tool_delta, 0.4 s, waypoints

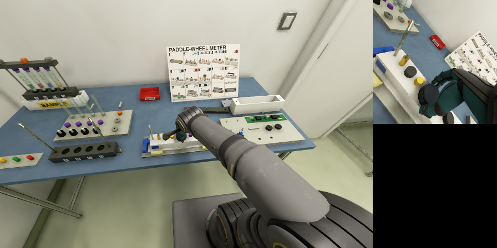R -22 464 373, 0 100 -1, -23 1 97, 51, tips 14 7 105, 20 71 106, 5 70 105. Base. Head -7 47. Camera 530, 0 73 68, 100 0 0

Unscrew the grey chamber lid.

R501501500500501602499t499502500i500499500m500499500 B500500500
